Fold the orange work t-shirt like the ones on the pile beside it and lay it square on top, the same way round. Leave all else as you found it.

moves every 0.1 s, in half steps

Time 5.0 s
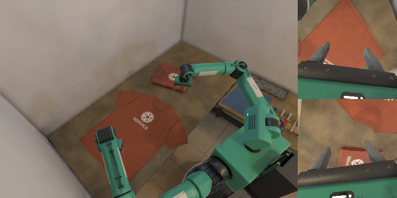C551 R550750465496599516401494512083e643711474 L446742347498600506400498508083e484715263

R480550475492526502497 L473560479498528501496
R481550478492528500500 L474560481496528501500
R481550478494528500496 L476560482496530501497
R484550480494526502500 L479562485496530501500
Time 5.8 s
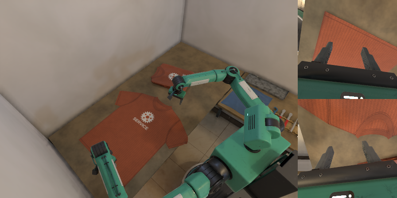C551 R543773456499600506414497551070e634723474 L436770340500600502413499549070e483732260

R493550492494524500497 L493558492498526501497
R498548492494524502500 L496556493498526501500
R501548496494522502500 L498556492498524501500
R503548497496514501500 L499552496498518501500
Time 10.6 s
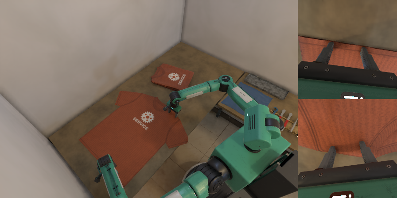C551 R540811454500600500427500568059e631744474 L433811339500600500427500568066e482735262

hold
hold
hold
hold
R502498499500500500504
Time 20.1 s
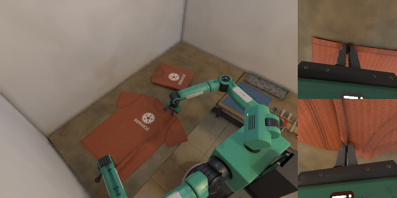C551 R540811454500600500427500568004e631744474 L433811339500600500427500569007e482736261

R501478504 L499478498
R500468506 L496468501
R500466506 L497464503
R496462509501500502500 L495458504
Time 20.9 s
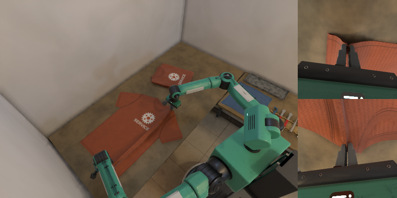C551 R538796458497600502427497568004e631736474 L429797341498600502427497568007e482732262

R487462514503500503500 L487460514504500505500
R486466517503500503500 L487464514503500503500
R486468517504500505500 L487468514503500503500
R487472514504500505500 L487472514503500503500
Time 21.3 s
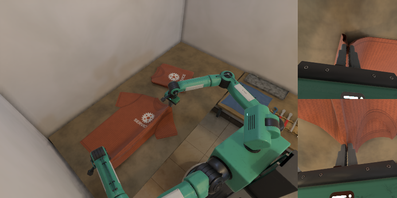C551 R534789461495600505427493568004e630733473 L426789344495600504427494568007e481726265

R491478511503500503500 L491476511503500503500
R495486506 L495484506
hold
hold
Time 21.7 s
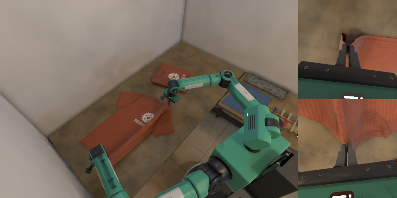C551 R532786462493600506427491568004e629731473 L424786346494600506427492568007e481723267

hold
hold
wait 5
R496488507502500501500 L495486504502500501500
R488476516503500503500 L489474512503500503500
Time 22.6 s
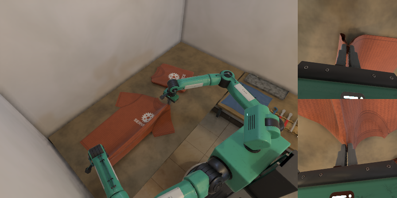C551 R531785464493600507427490568004e629731473 L423785347493600507427491568007e480723267

R483466520503500503500 L482466518504500505500
R481462522506500505500 L481462522504500505500
R478458525506500505500 L478456523504500505500
R476456526506500507500 L476454524506500507500
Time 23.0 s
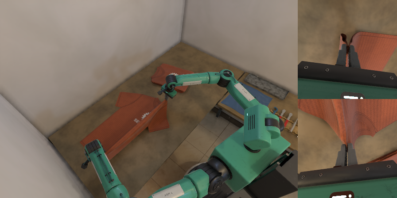C551 R526777469490599509427486567004e626727471 L417777352490599509428486568007e480716272

R475452528506502507500 L472452527506500507500
R474452531506500507500 L472452527506500507500
R472450531506500507500 L471448529506500507500
R474448531506500507500 L471448529506500507500
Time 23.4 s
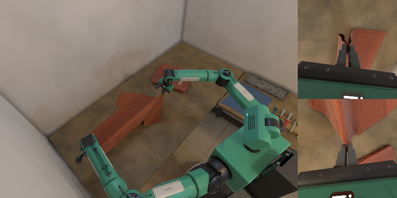C551 R520767475485598513428480567004e622723468 L411767358486598514429480567006e479709278

R473448529508500506500 L471448529506500507500
R475448528508500506500 L472448527506500507500
R474450526506500507500 L474450526506500507500
R477454528506500507500 L476454526504500507500
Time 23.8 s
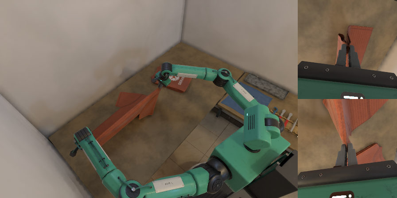C551 R513756481481597517429474566004e617718463 L404757364482597518430474566006e478704285

R478458525506500507500 L478456523504498507500
R480462525506500505500 L480458523506500505500
R483466520506500505500 L482464518504500505500
R487470514 L486472515503500503500
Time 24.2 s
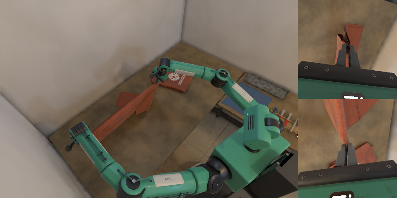C551 R508749486478595521430470565004e612715459 L399749369478595520430470565006e478700292

R496482507 L492482509
L499490502501500502500
hold
hold
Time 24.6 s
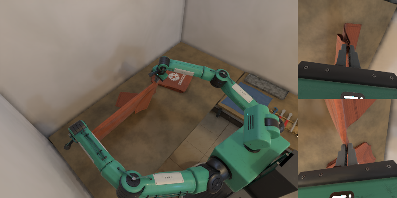C551 R508747487478595521430469565004e610714457 L398748370478595521431470565006e478700294

hold
hold
hold
hold
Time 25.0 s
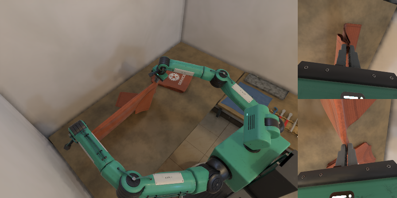C551 R508748487478595521430469565004e610714457 L398748370478595521431470565006e478700294

hold
hold
hold
hold
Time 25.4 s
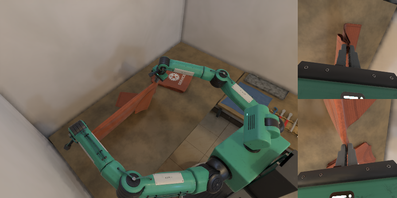C551 R508748487478595521430469565004e610714457 L398748370478595521431470565006e478700294

hold
hold
hold
hold
hold
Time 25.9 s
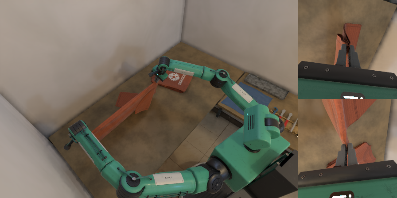C551 R508748487478595521430469565004e610714457 L398748370478595521431470565006e478700294

hold
hold
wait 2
R512500492502502501500 L510500491501500502500
R519504486503500503500 L518502482
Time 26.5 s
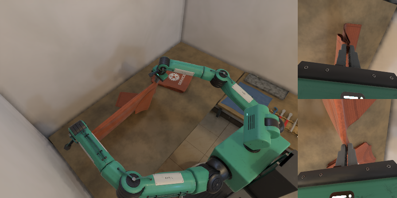C551 R508748486477595522431469565004e611714458 L398748369477595521431469565006e478700292

R524504483503500503500 L523504479503500503500
R525506480 L523506479
R525510480501500502500 L523510479502500501500
R526514482503500503500 L523510479503500503500
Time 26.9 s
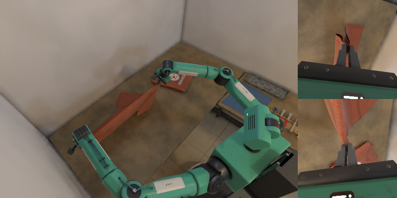C551 R513750482476594523431466564004e618714463 L403750365476594523431467564006e479703283

R526514482 L525512478
R527516478501500502500 L526514476
R527520478501500502500 L526518476501500502500
R527524478502500501500 L526522476503500503500
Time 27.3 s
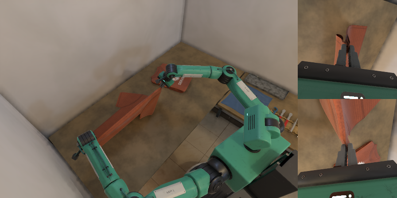C551 R518754478474593524432464564004e625716468 L408754360474594524432465564006e481709274

R527524478502500501500 L526524476
R526528476503500503500 L526528476501500502500
R527532478 L526530476501500502500
R527534478502500501500e520508511 L526534476503498503500
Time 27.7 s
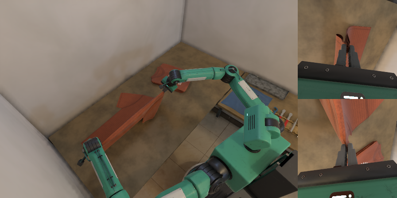C551 R523761473472592526432462563004e631718471 L413761356473593526433463564006e482719266

R527536478503500503500 L526536476
R526536476 L528538473502500501500
R529538477501500502500 L528538475501502504500
R528540475502500501500 L528538475501500504500
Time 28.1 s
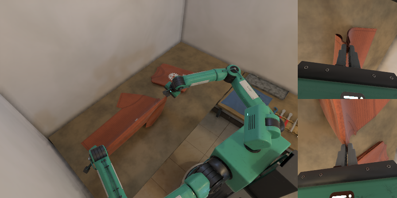C551 R528769468470591527433460562004e636720474 L418769350471592528433460563006e483741259

R530540475503500503500 L530536475503500503500
R530536473503500503500 L530536475
R532534474503500503500 L530534473501500502500
R532532474 L531530470501500504500
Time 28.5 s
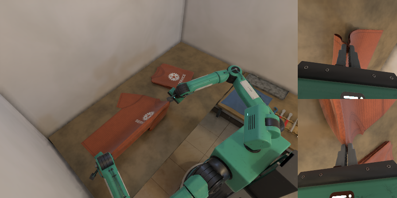C551 R534778463468590530434456561004e640724476 L424777345469590529434457562006e488764258

R533530472502500501500 L533530470503500503500
R533528470 L533528470
R534526467503500503500 L534526467501498502500
R533524470 L533522470501500502500
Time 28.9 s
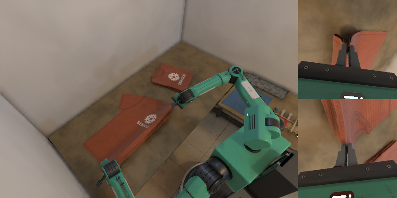C551 R541784456467589531435454560004e644727478 L431784339467589531435455561006e497779255

R522514483 L522512481501500502500
R509504495
hold
L502498499
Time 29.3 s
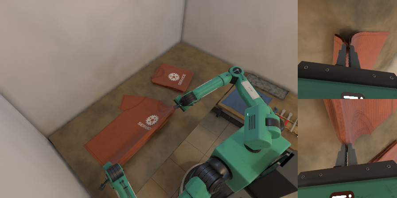C551 R543786454466589531435454560004e645728478 L433786336467589531435454561006e500783254

hold
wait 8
R504498499
hold
hold
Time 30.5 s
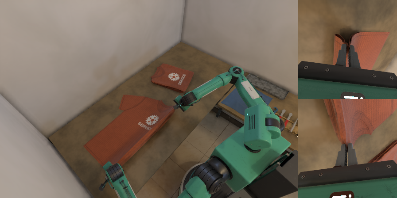C551 R543786454466589531435454560004e645728478 L433786336467589531435454561006e500783254

hold
R517510487 L514508485
R532520474502502501500 L529520471501500502500
R537524468503502503500 L534524467503500503500
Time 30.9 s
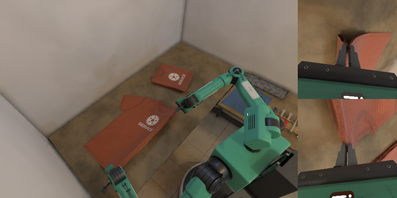C551 R547789450466588532436453560004e646729479 L437789333466589532435454561006e504787253

R535526469e509508504 L533524470
R531528472502500501500 L529526471501500502500
R528524475 L528524473501500502500
R518514484 L518514484
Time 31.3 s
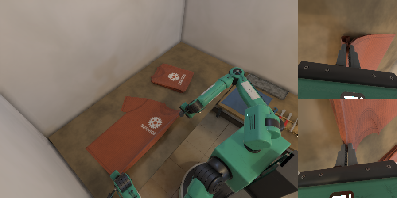C551 R553795445465587533436452560004e647731479 L443795327465588533436452560006e514795250

R509504495
hold
hold
hold
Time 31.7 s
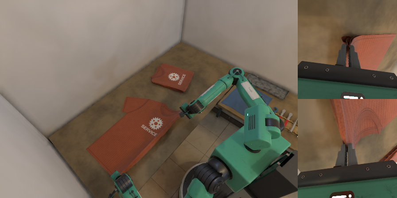C551 R553796445465588533436452560004e648731479 L443795327465588533436452560006e515796249

L503496497
hold
hold
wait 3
R513508488501500502500 L514508490
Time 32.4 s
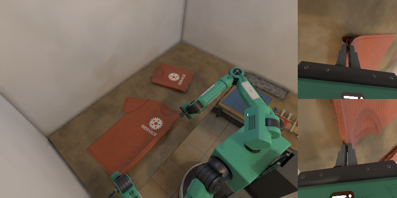C551 R553795445465588533436452560004e648731479 L443795327465588533436452560006e515796249

R525520478 L525520478502500501500
R530524475502500501500 L530522473
R528522475502500501500 L528520473501500502500
R526522476502500501500 L526522476501500502500
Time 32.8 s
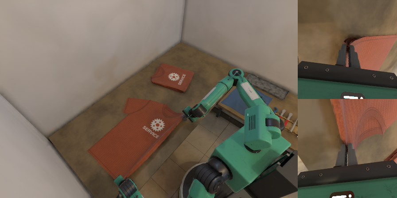C551 R558800440464587534437450559004e648734480 L448800322464587534436451559006e524801247

R527520478 L525522478
R525518480 L525518478
R525516480 L523514479
R524514481 L523512479
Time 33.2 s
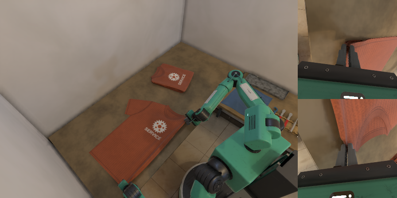C551 R563805435463587534437450559004e649738480 L453805317464587534437450559006e533805245

R522512481 L522512481
R520512484 L520510482
R517510487 L516508485
R512506492e501498502 L512504490
